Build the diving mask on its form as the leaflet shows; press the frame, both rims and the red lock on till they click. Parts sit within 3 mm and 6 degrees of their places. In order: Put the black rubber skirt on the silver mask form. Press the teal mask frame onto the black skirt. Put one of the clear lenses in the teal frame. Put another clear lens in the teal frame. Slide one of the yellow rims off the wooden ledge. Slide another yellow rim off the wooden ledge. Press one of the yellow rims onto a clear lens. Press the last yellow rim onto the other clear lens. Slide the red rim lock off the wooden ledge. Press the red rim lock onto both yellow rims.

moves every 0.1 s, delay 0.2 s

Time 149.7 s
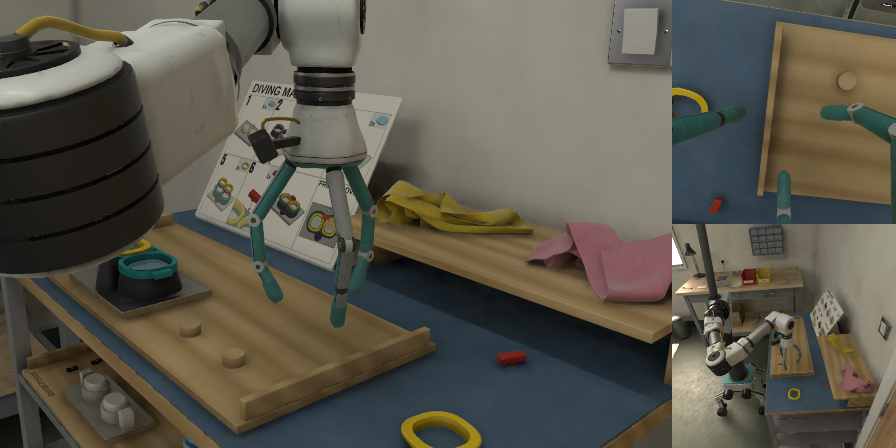C516 R505572413500600502467498594087t500450699i543525700m456525700e465518330

R535501465500490499500
R534501466500491499500
R534502466500494499500
R531510470499496499500
R526523476
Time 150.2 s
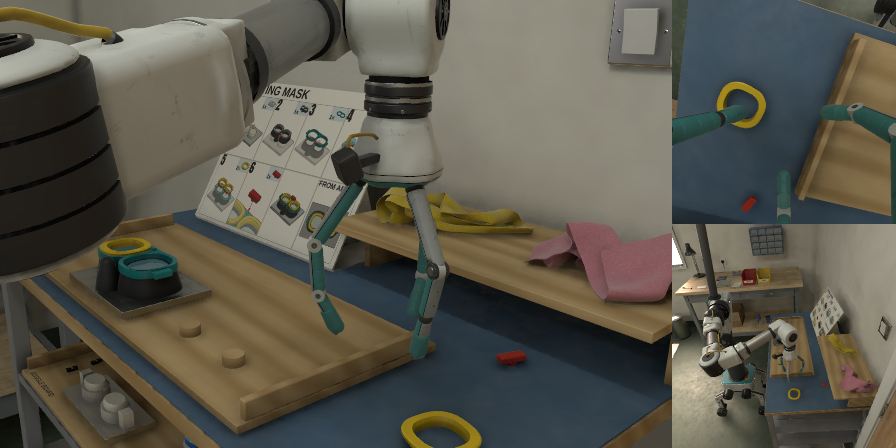C516 R520573399499600502455498589087t500450699i543525700m456525700e463518326

R517533484
R508536491
R501532496
R498525499
R497516500
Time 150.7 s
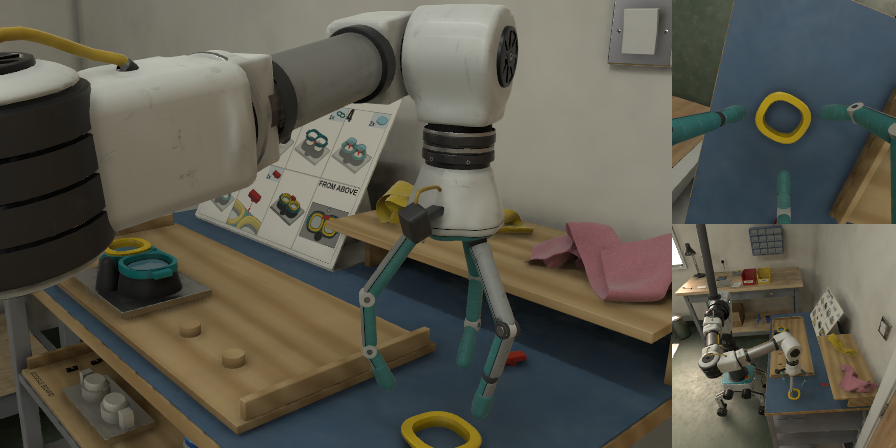C516 R530583389499600502452498588087t500450699i543525700m456525700e462520325

R498507500
hold
hold
hold
R498500500
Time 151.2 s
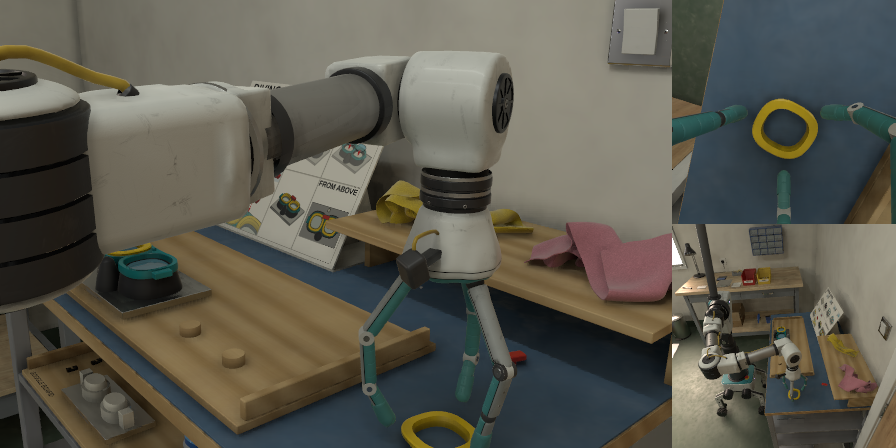C516 R530591389500600502452499588087t500450699i543525700m456525700e461521325

R498502500
R498504500
R499505501
R499506501
R499506501
R498506500
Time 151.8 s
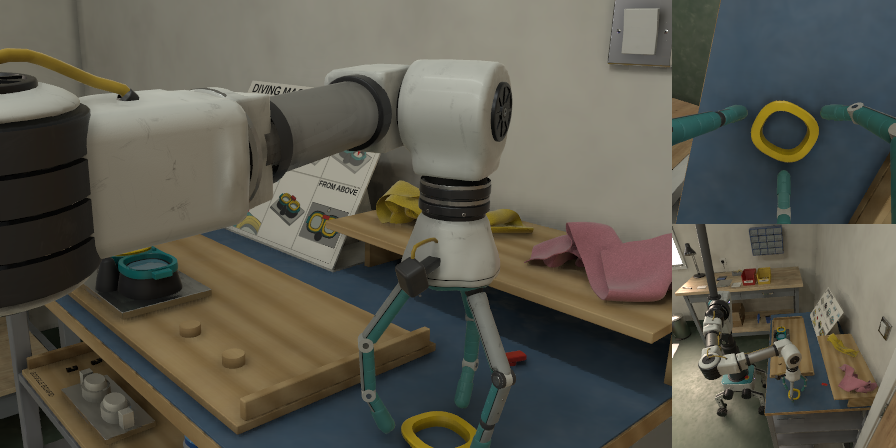C516 R530593389500600502452499588087t500450699i543525700m456525700e461521325

R498504500
hold
hold
hold
Rt500503500i498499500m502499500
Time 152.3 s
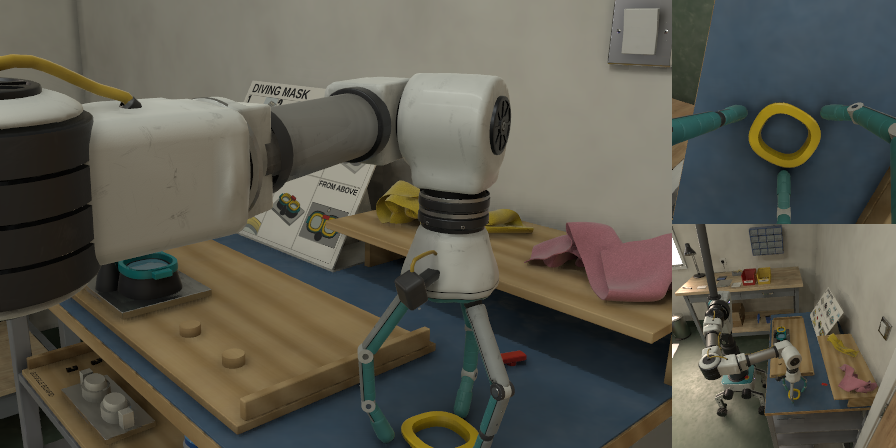C516 R530595389500600501452499588087t500450699i543525700m456525700e461522325

Rt500508500i493496500m507496500
Rt500512500i490494500m510494500
Rt500512500i490494500m511494500
Rt500502500i497498500m503498500
Rt500505499i492495498m508496498
Rt500507498i489493497m511493497
Ri489494498m511494498
hold
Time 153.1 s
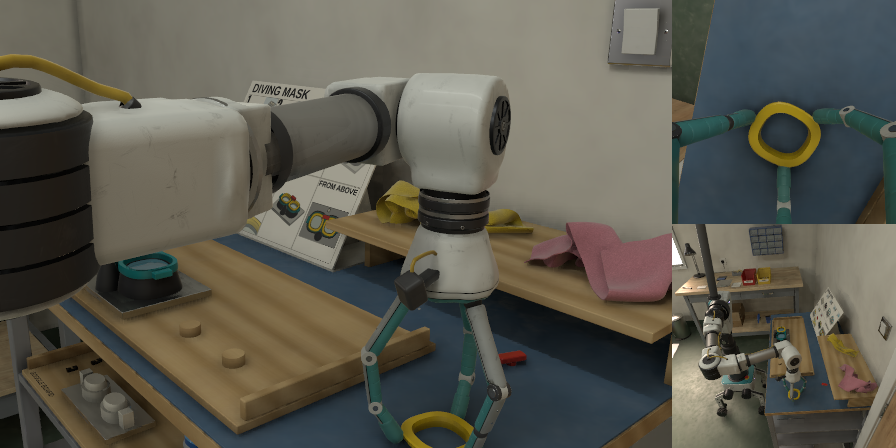C516 R530595389500600502452499588067t500460699i535520699m465520699e461522325

Rt500508499
Rm510495498
Rt500507499
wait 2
R499497500
R499495500
R499491500
R498489501
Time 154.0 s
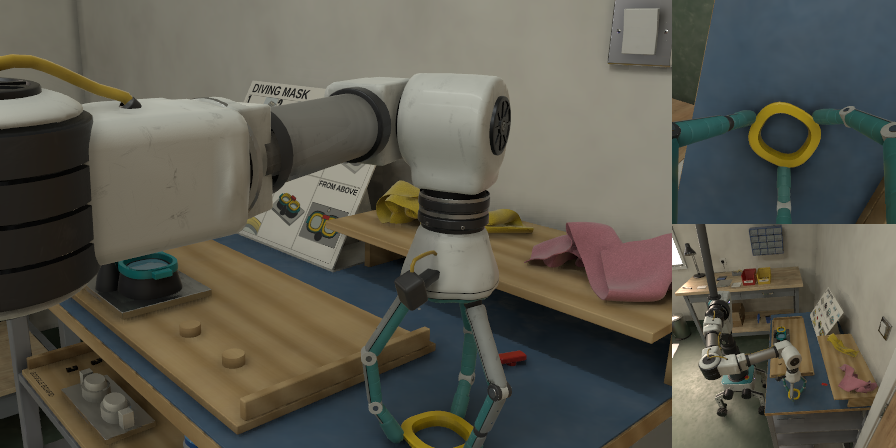C516 R530595389500600501452499588067t500461699i535520699m465520699e461522325

R498487501
R498486500
R499485500
R499484500
R499479501
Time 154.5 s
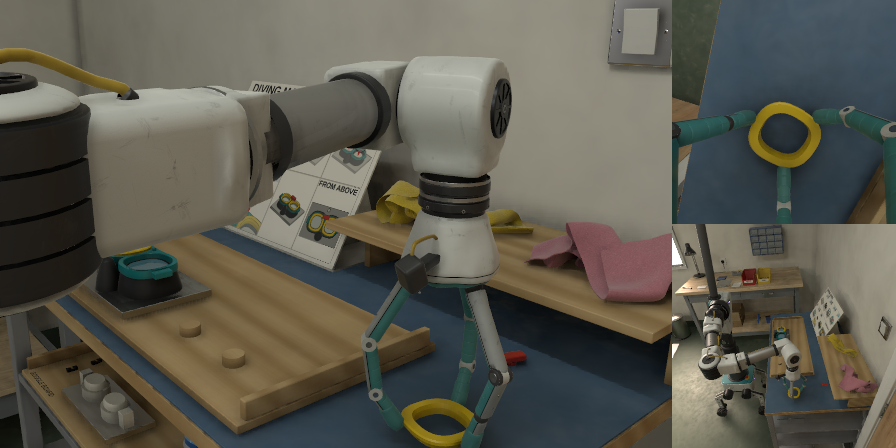C516 R530590389500600502452499588067t500461699i535520699m465520699e461521325

R498473502
R494467505e503493504
R488465510e503493504
R480471518e503494504
R474480524500499501500e503497504
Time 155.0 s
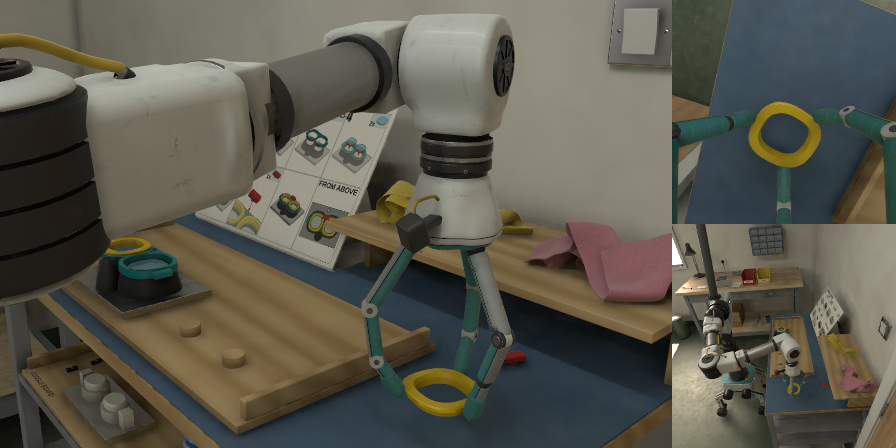C516 R530582389500600502452499588067t500461699i535520699m465520699e462520325

R470489528500498501500
R468494529
R466496530500498500500
R465496531500497500500
R465497531
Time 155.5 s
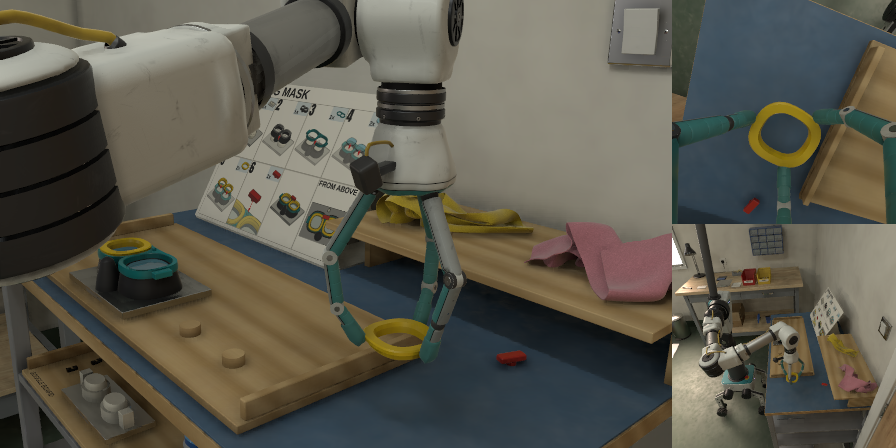C516 R520574399500600501451499587067t500461699i535520699m465520699e463518327

R465497530500497501500
R466498530500497501500
R466498529501497501500
R466499530501497500500
R467499530e508499514
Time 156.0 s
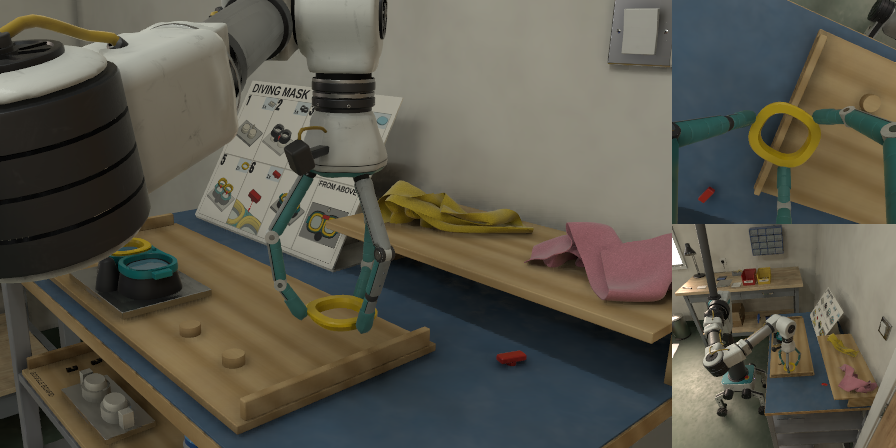C516 R505573412500600501447499585067t500461699i535520699m465520699e465518330

R467499531500497500500
R467498531
R466498529500497501500
R466498529
R466498529500497501500
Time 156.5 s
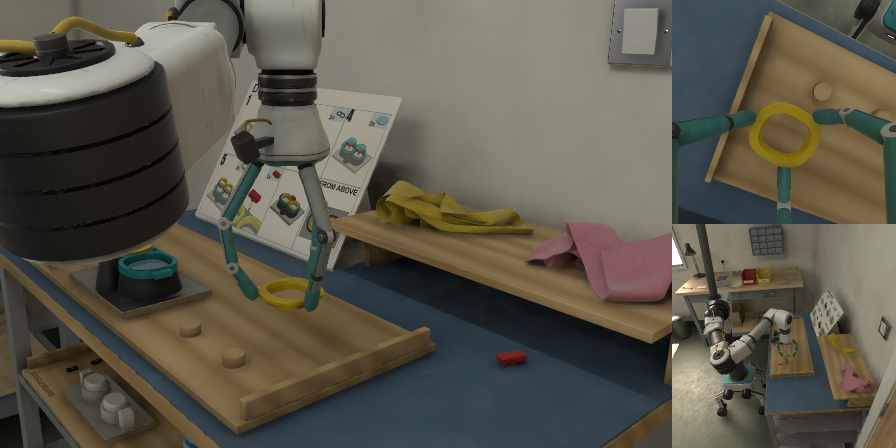C516 R491573425500600502444499583067t500461699i535520699m465520699e469519337

R467498530500497500500
R467497530501497500500
R467497530501497500500e509498525
R466497529
R466498530500497500500
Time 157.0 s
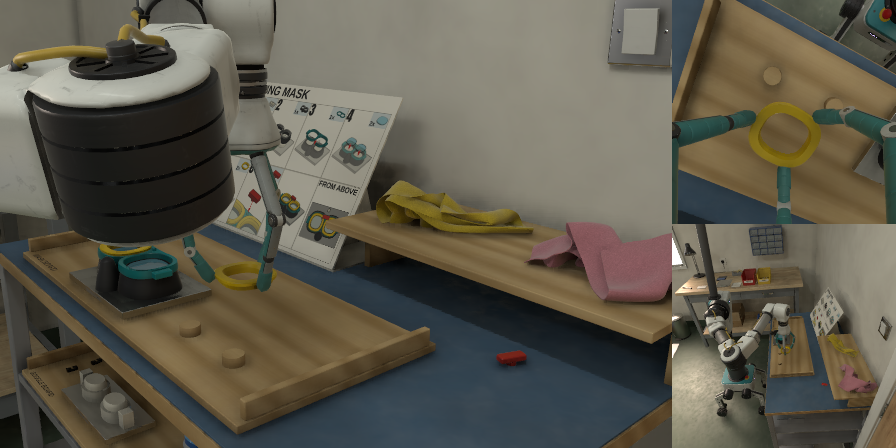C516 R477573438499600502440498580067t500461699i535520699m465520699e474520348

R466498530500497500500
R466499531500497501500
R466498530500497501500
R466498530
R466499530500498500500
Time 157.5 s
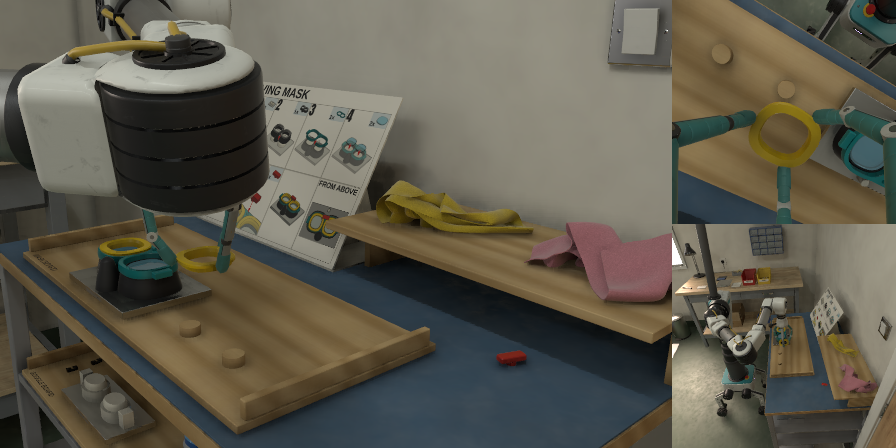C516 R462572452499600502437498578067t500461699i535520699m465520699e479519366

R465500530
R465500530e502498538
R467501529
R472506525
R479511519
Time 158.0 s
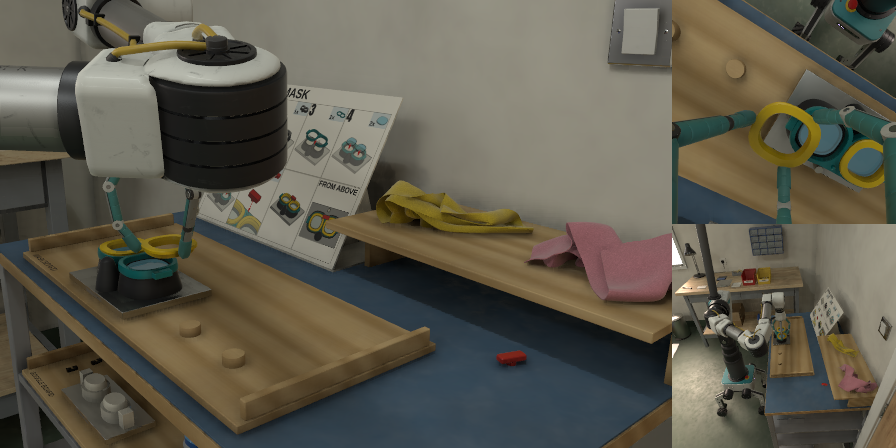C516 R447573465499600501435498576067t500461699i535520699m465520699e480519384

R487514511
R494512505501500500500
R497508501
hold
hold
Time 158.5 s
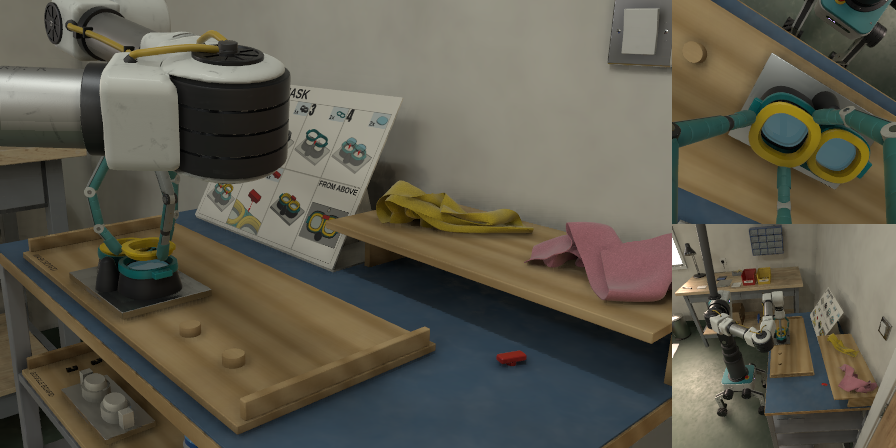C516 R441577472499600501435498576067t500461699i535520699m465520699e480521390

hold
hold
R498500499
R498501499500499500500
R498502499
R498502500
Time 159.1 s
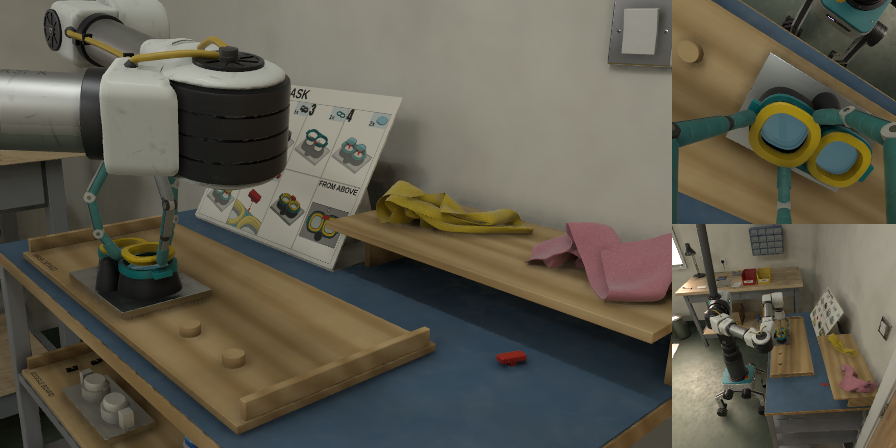C516 R441578471499600502435498576067t500461699i535520699m465520699e480522390

R498502500500499499500
hold
R498501500
hold
hold
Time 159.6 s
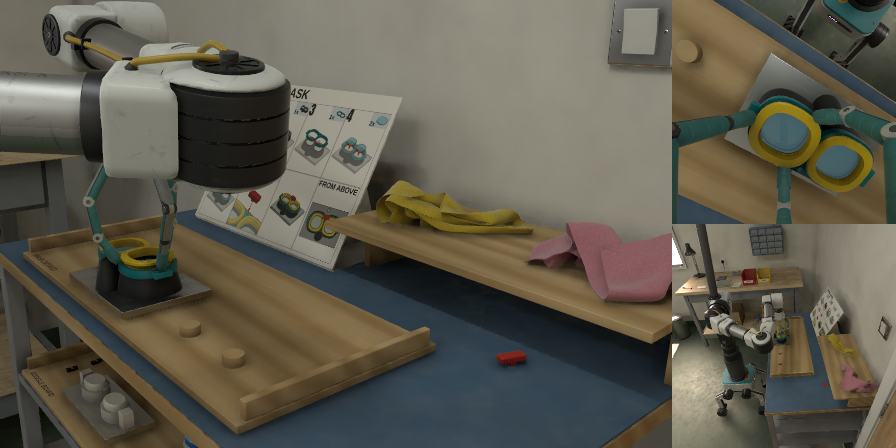C516 R440579471499600502434498575067t500461699i535520699m465520699e480523389

R499499501
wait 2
Rt500505499i491496498m507496499
Rt500502500i497499500m502499500
Rt500499500i501500500m499500500
Rt500499500i501501500m499501500
R499499500t500498500i502501500m498501500
Rt500498500i502501500m498501500
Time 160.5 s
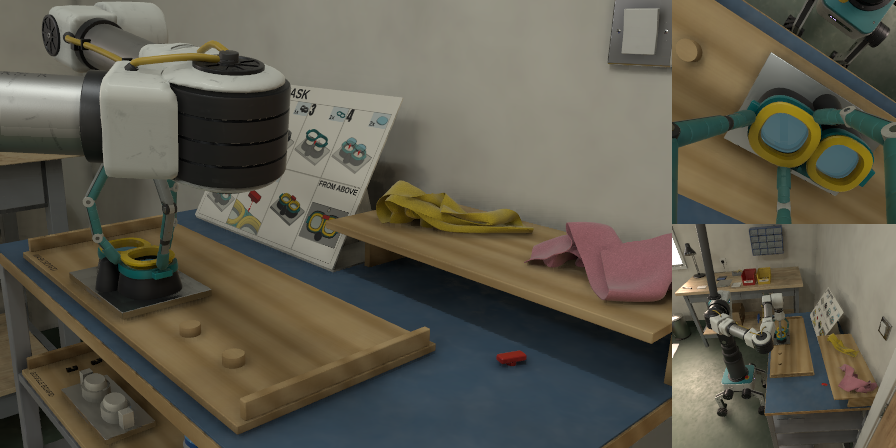C516 R440580471500600502434498575069t500459699i536521699m464521699e480523390

Rt500497500i502501500m497502500
Rt500497500i502501500m498501500
hold
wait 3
R499495501
R499492501t500502501i498499500m502499501
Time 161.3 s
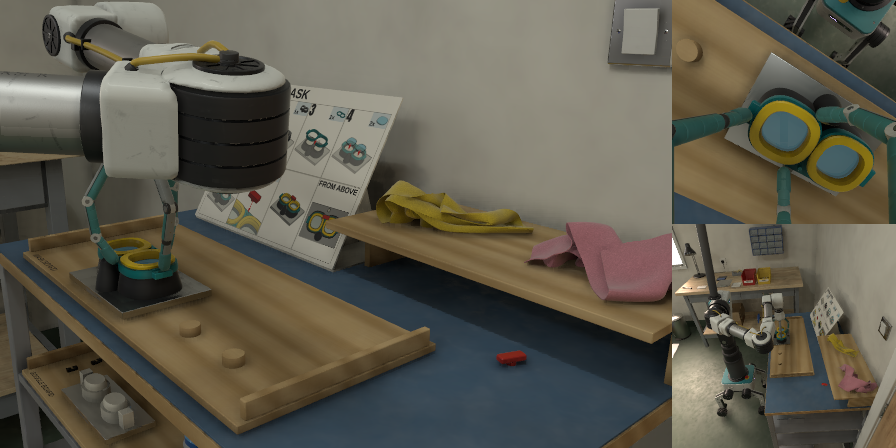C516 R441580471500600502434498575077t500455699i539522699m461522699e480523390

R498489501t500504500i495497499m505497500
R498490500t500502500i498499500m502499500
R498492500t500506500i495497500m505497500
Rm504498500
Ri496498500
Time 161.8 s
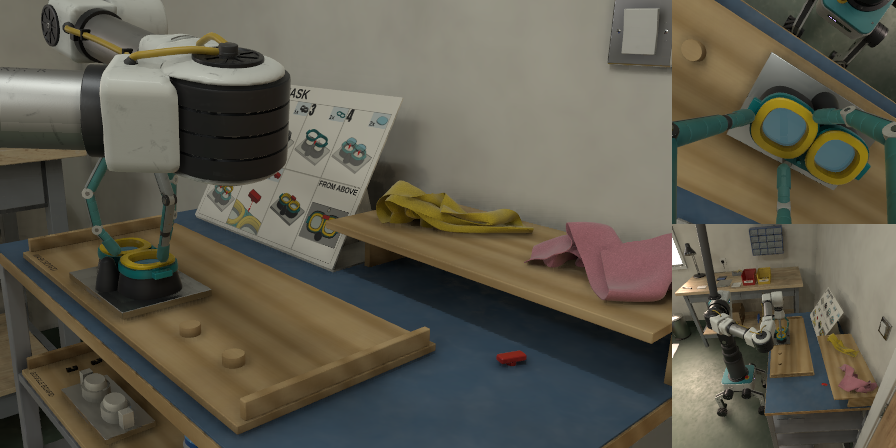C516 R441576471500600502434498575070t500458699i536521699m464520699e480521390

Rt500505500i496498500m504498500
R498500500t500505500i496498500m504498500
R498501500t500502500i498499500m502499500
Rt500506499i492495499m508496499
Rt500501500i499499500m501499500
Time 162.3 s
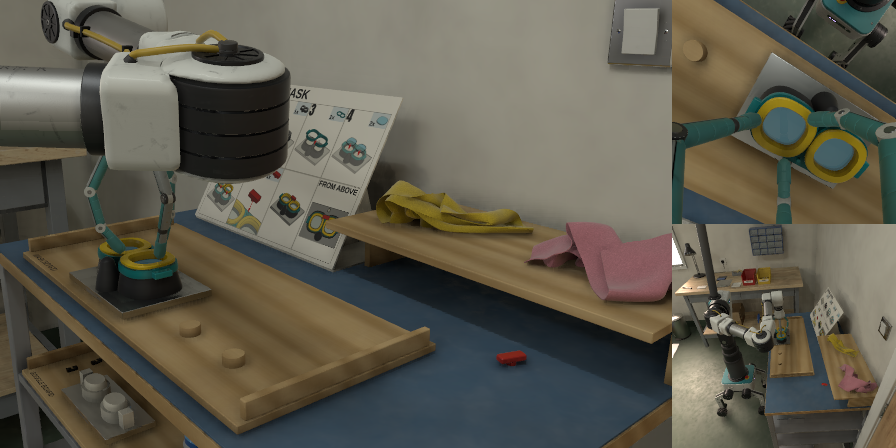C516 R440576471500600502434498575054t500467699i529517699m471517699e480521390

Rt500506499i494496499m506496499
Rt500498501i503502501m497501501
hold
hold
R499501500m499501500
R499503500
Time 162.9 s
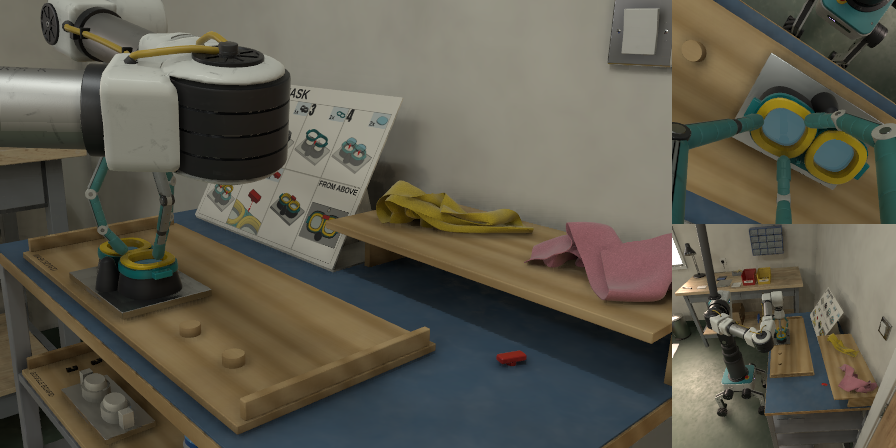C516 R440576471500600502434498575050t500469700i528516700m473515700e480521390

R498505500
R498506500
R498507500
R499507500
Rt500499500
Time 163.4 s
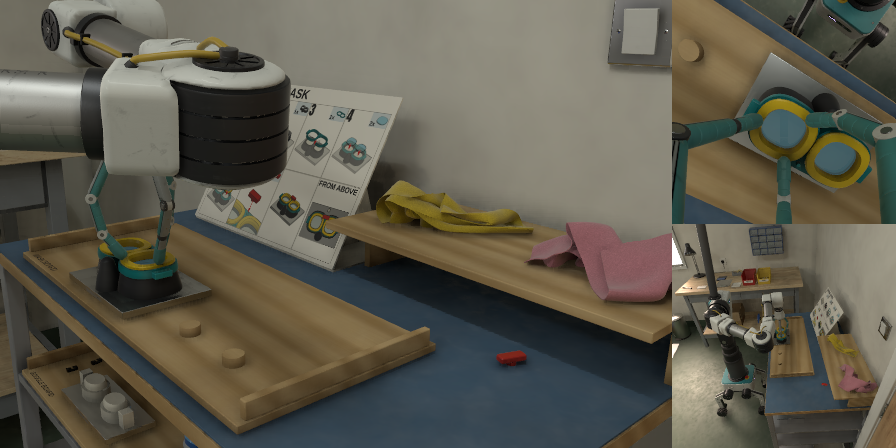C516 R440578471500600502434498575051t500468700i528516700m472516700e480522390

Rt500499500
R499505500
Ri500500501
hold
R499504500
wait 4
Rm499501501
hold
hold
R498500500t500499501i499501502
R498494499
R499485499m499502501
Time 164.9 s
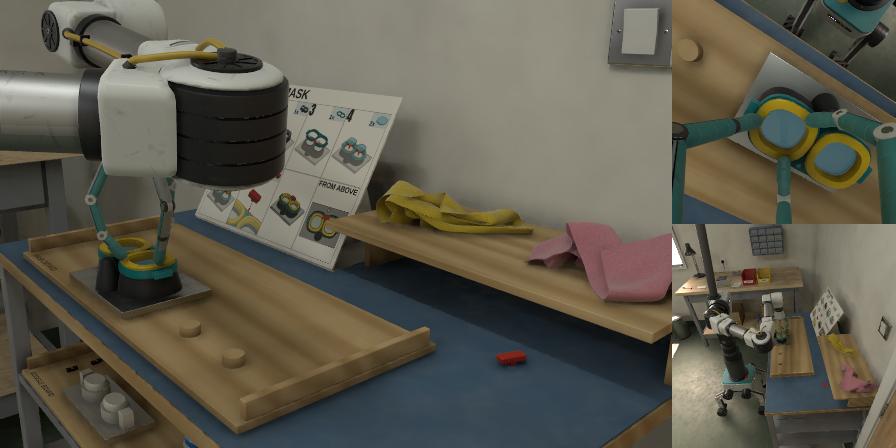C516 R440578472499600502434498575051t500468699i528516699m472516699e480522390

R502477497500501500500t500501500i499501500m501500500e501481494
R512475493500504500500i500499499e502480483
R523479488501508500500t500502499i498498498m502498499
R532487484502513500500t500502499i499498499m502498499
R536493481502517500500t500503500i498499500m503498500
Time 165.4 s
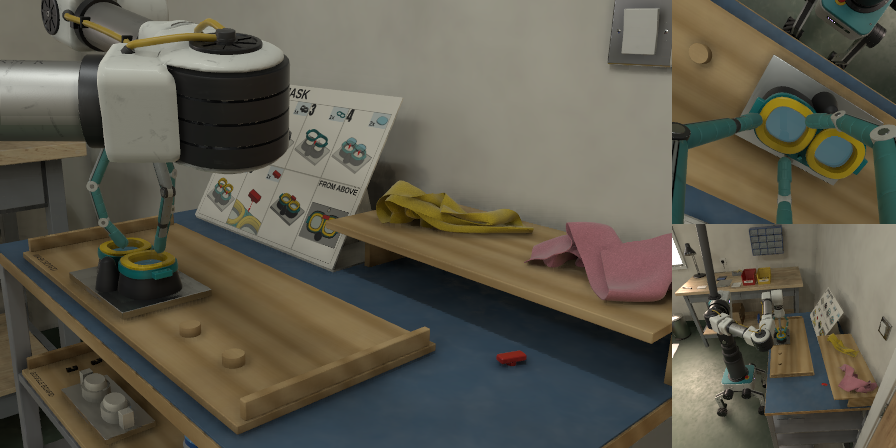C516 R442573470499600502435498576051t500468700i527517700m472517700e480518388

R537498480502520499500t500504499i495497499m505497499
R536500479502521499500t500501500i498499500m501499500
R537500479502520499500t500503499i497498499m503498499
R537500479502520499500t500506499i493496498m507496498
R537500480502520499500t500499500i501500500m500500501
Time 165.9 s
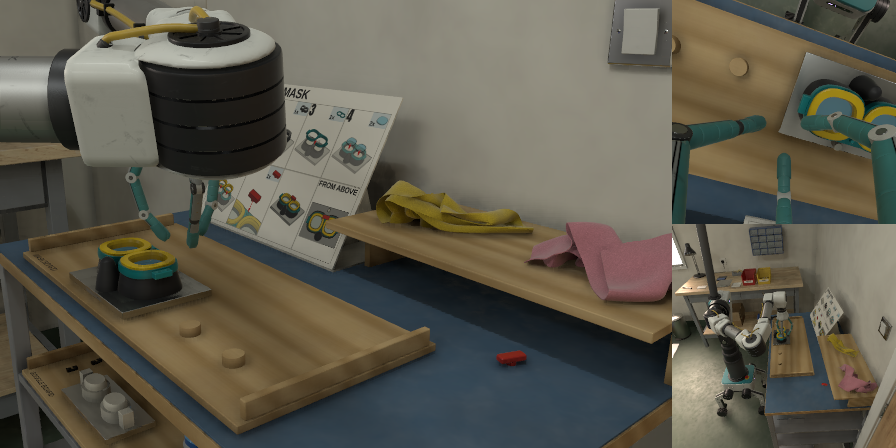C516 R457570463500600505456496590041t500472699i523513699m477514699e480517373

R537500481503521499500t500502500i496498500m504498500
R537500481503521499500t500499501i502501501m498501501
R537500481503521499500t500502500i497499500m503498499e492499470
R537500481502520499500t500506499i493496498m508495498
R536500481502520499500t500503501i499499501m502499501
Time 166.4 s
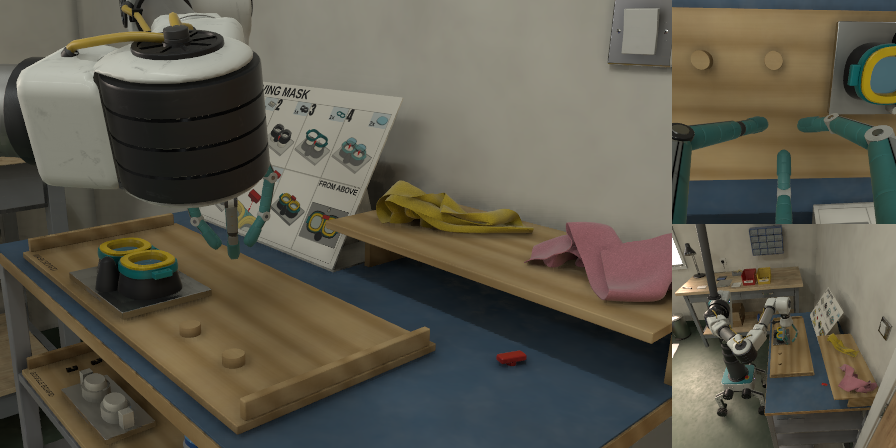C516 R474570454503600509485492599034t500475699i519511699m480511699e478518359

R536500481502520499500t500502500i499499500m502499500
R536500480502520499500t500505499i494496499m506497499
R535499480503520499500t500500501i502501501m498501501
R535500481503521499500t500499501
R536500481503521499500
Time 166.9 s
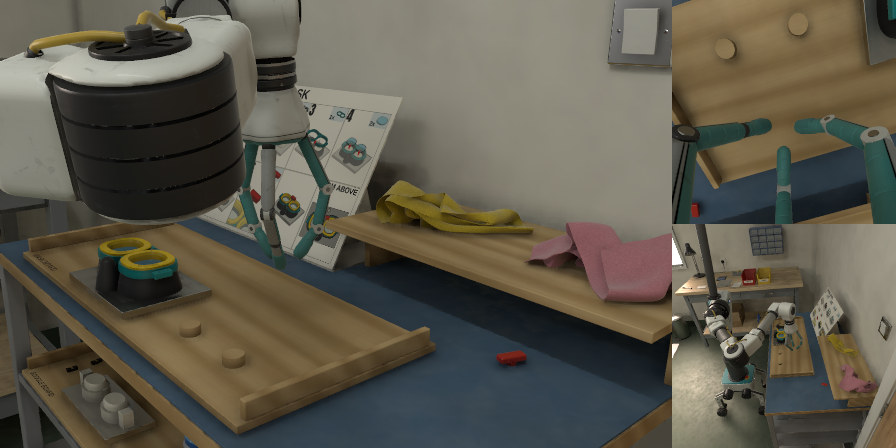C516 R491571445506599510515489598024t500480699i515509698m485508698e475518350

R537500481502520499500
R537500481502520499500
R537499481502520499500
R537500481503521499500
R537500480503521499500
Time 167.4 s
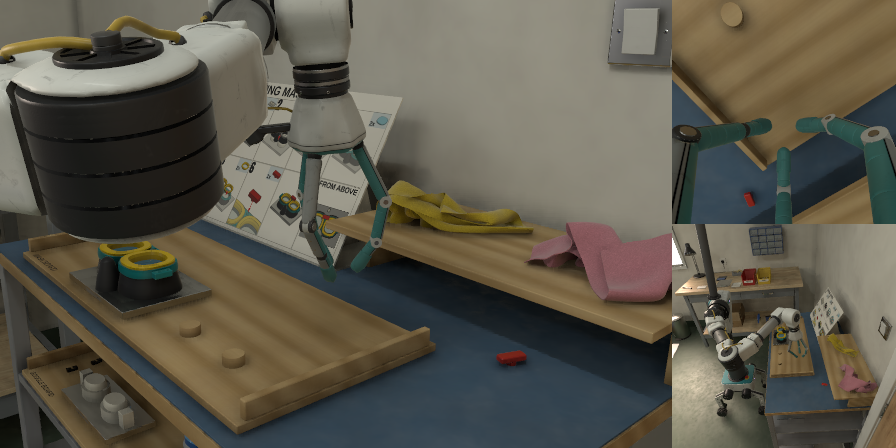C516 R509571436511599512547485587029t500479700i518510700m482510700e472519343

R536500480502521499500
R535500481502520499500e499498497
R534501482502520499500
R534502483503519499500
R534507485502516499500
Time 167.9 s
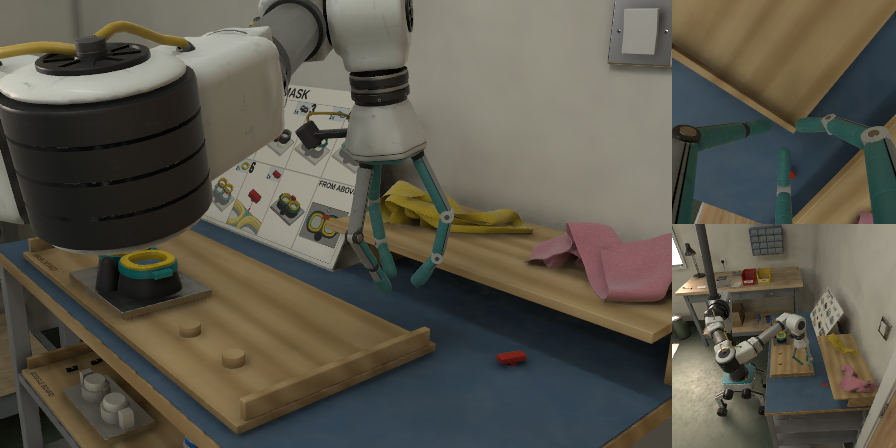C516 R524572428514598511569482570029t500479700i518510700m482510700e471519341

R533514488501511499500
R530523494500506499500
R526528499
R521529502
R516527504
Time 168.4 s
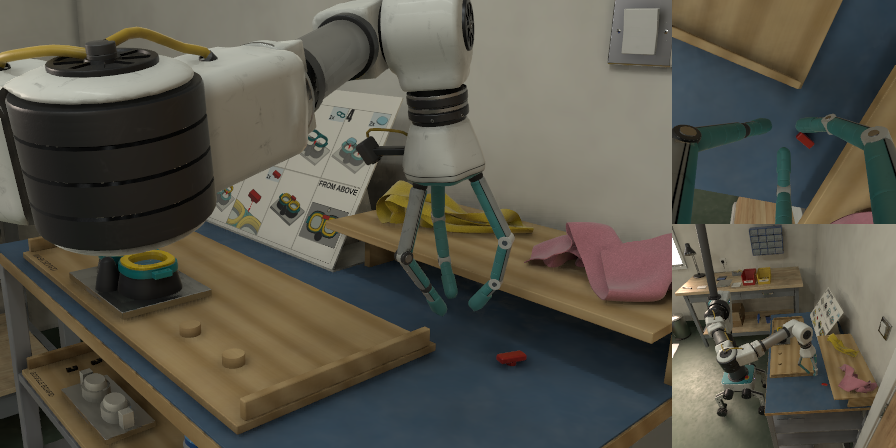C516 R539577422517598511582480554029t500479700i518510700m482510700e472520343

R510522504
R506515502
R502508501
hold
hold
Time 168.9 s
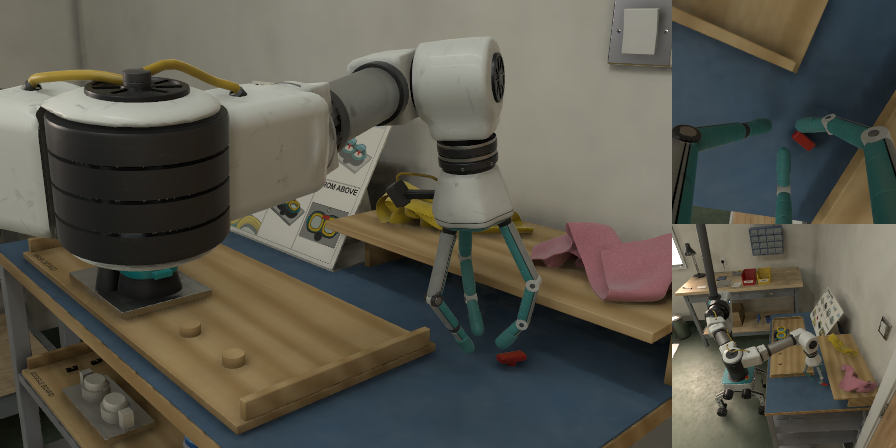C516 R546588423517598510582480553029t500479700i518510700m482510700e473524347

hold
R500499500t500503500i497499500m503499500
R501499500500499500500t500504499i495497499m505497499
R503501500500498500500t500508498i490494497m511494497
R504502501500497500500t500502499i498499499m502499499
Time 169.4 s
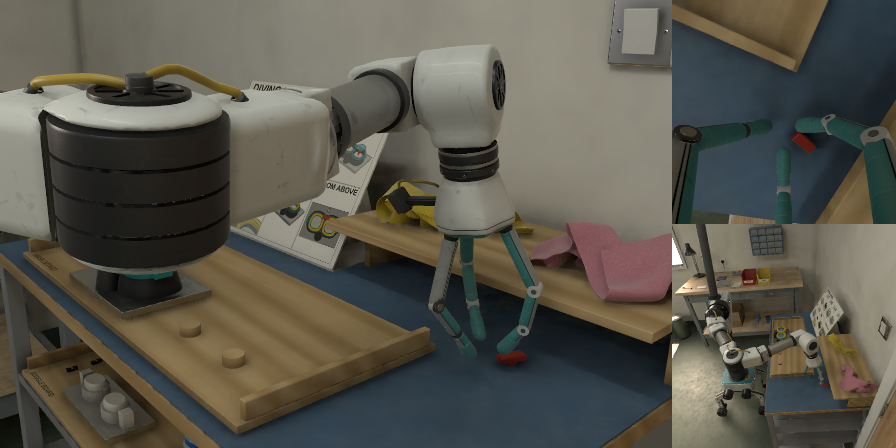C516 R547589423518598510582480553026t500480700i517510700m483510700e473524347

R505503500500496500500t500499501i502501501m497502501
R506504501500496500500
R507504501500495500500
R507505501500495501500
R505505501499495501500
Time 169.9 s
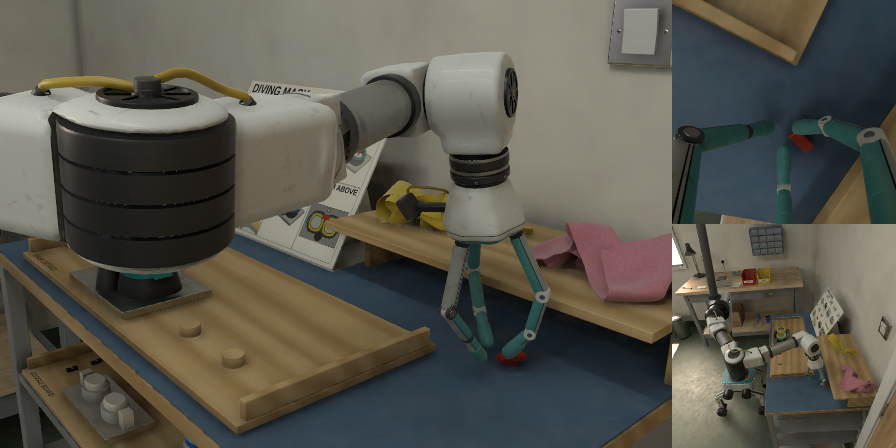C516 R550591423517598511579480557022t500482700i515508699m485509700e474525349

R504505501499496500500
R502504501
R501502501500498500500
hold
R499499501
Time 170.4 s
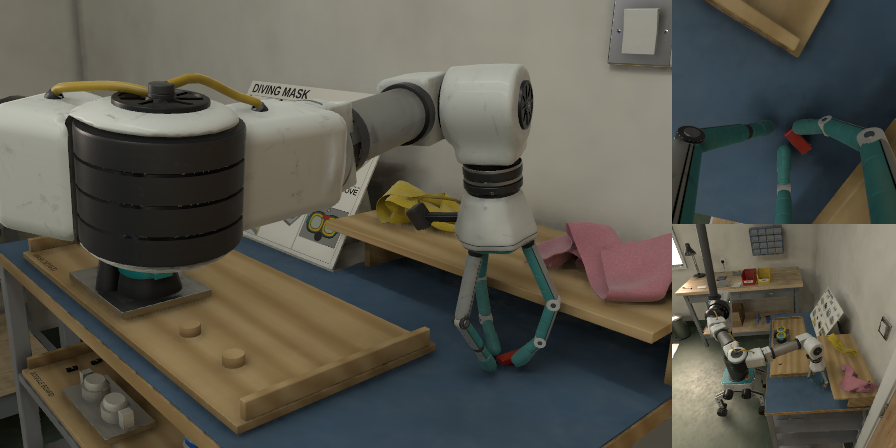C516 R552594424515598511576481562022t500482700i515508699m484509700e475526352

hold
hold
R498499501t500502499i498499499m503498499e501498502
R499499502t500506498i493496497m508495497
R499499502t500501500i499499500m502499500
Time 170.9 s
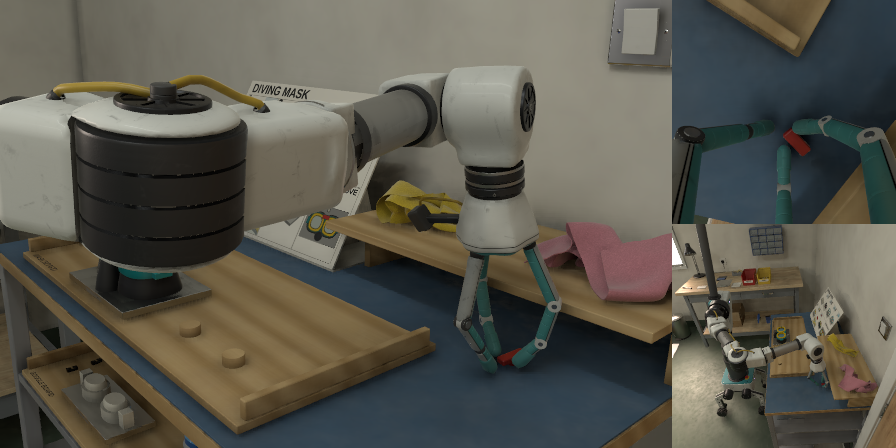C516 R552594424515598512575481563022t500482699i515508699m485509700e475526352

R499499502t500503499i495497499m504497499
Rt500505499i493497498m506497498
Rt500507498i491495497m509495497
Rt500504499i494497498m506497498
Rt500495502i504503502m496504502
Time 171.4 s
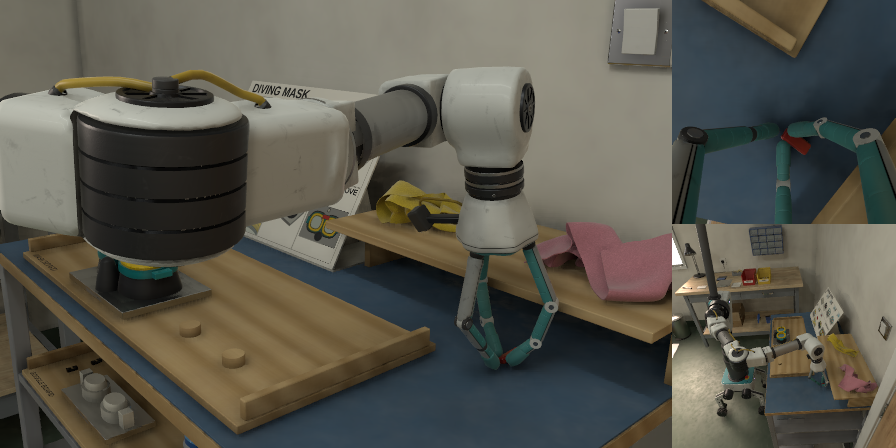C516 R552594425515598512575481563009t500489698i510505698m490505698e475525353

Ri504504502m495505502
Rt500495502i504504502m495506502
Rm498502501
Ri500499500m501500500
Rt500505500i495497500m505497500
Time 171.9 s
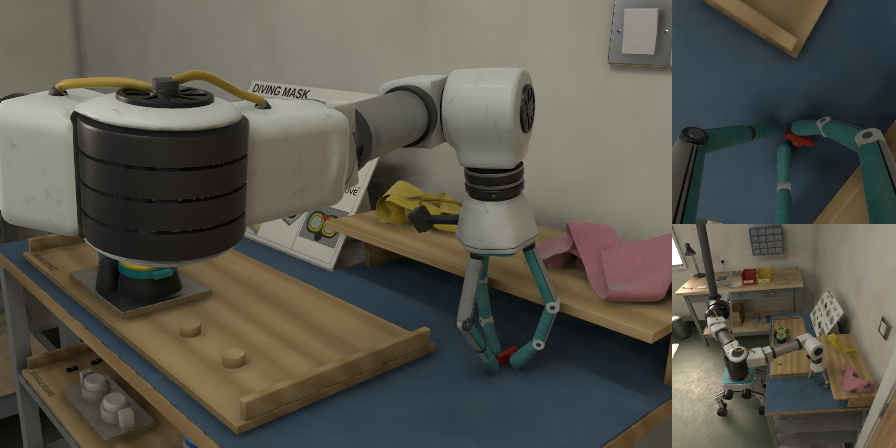C516 R552594424515598512575481563019t500485699i514508700m486509700e475525353

Rm505497500
Rt500505500i495497500m504497500
Rt500505500i495497500m505497500
Rt500505500i499499499m501499499
Rt500505500i499500499m501500499
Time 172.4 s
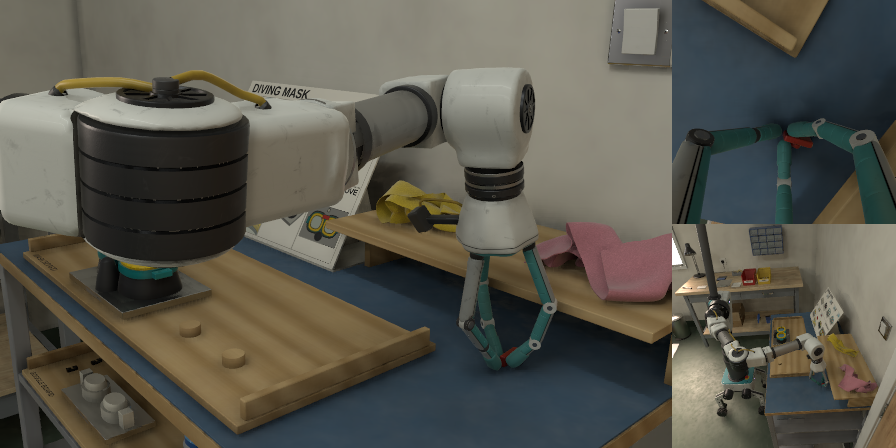C516 R552594424515598512575481563008t500491699i509505700m490506700e475525353

Rt500501499i495498498m504498498
Rt500504498i490495497m510494497
Rt500505497i488493496m512493496
Ri490495497m511495497
hold
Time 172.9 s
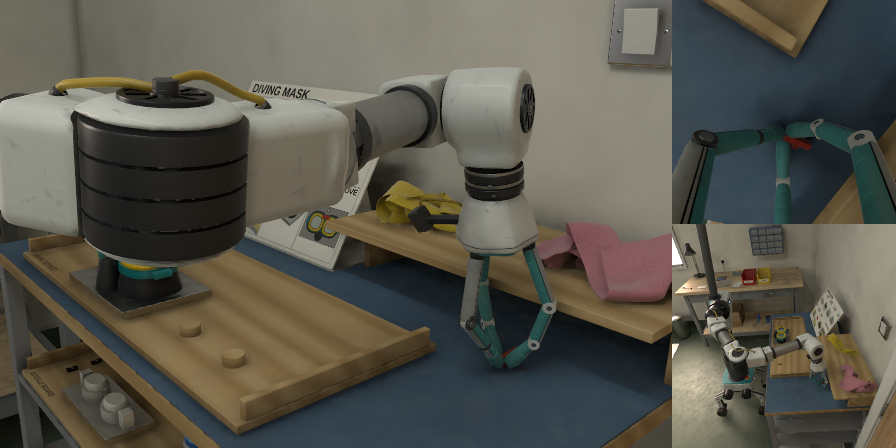C516 R552594424515598512575481563003t500495699i508504700m491504700e475525353

hold
Ri490496496m511496496
hold
hold
R497497499
R495495497
